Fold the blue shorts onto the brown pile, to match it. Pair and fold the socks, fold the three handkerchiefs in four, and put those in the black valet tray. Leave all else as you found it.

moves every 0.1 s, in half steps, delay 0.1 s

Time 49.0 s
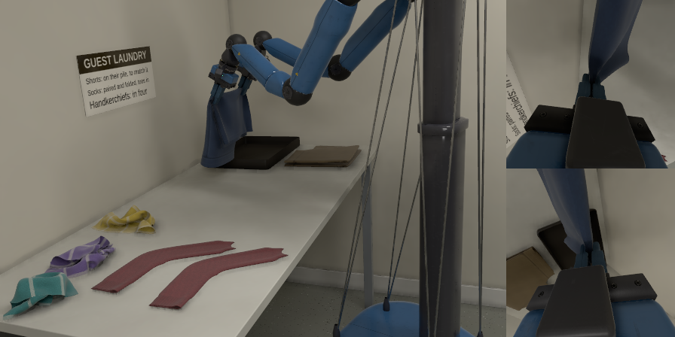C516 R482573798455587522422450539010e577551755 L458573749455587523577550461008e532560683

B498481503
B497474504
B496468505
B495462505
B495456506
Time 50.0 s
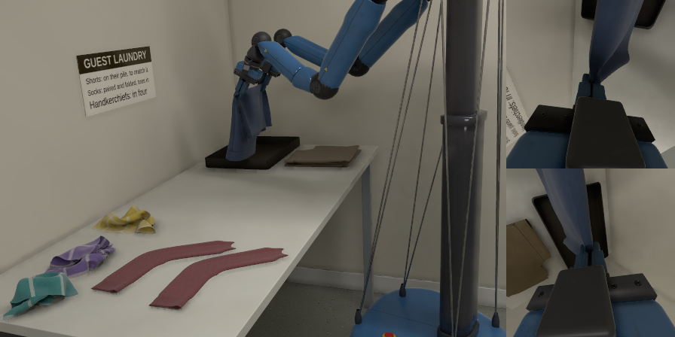C516 R503573818455587520421450536010e601551781 L480573768455587521579550465008e559560708

B493442509
B493442509
B494444509
B494447508
B494451507
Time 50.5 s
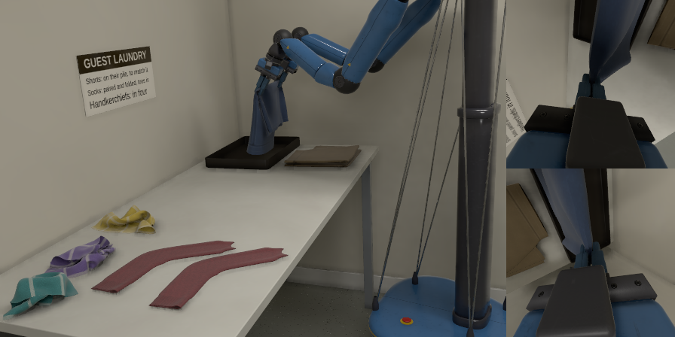C516 R523573839454587519420450533010e620551804 L502573789454586519580550467008e581560729

B495455507
B496460506
B496466505
B496473504
B497479504
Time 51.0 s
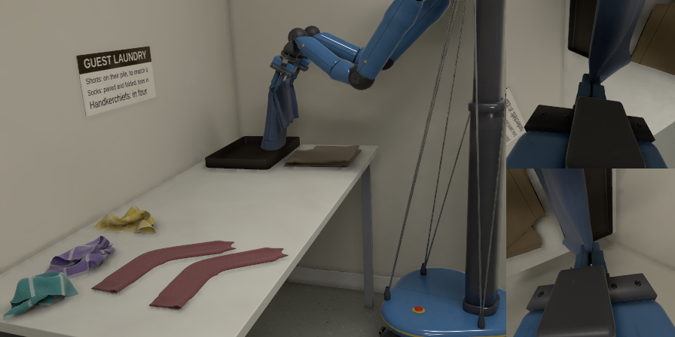C516 R535573855453587517419450531010e634551821 L516573803453586518581550469008e596560745

B499486503
B500493501
hold
hold
hold
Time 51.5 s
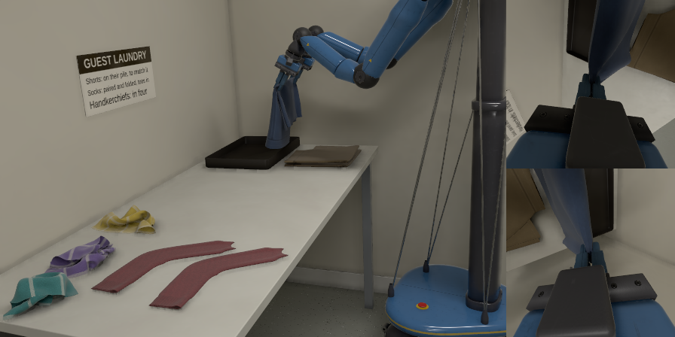C516 R539573859453587517419450530010e637551826 L520573807453586518581550470008e600560750

hold
hold
hold
hold
hold
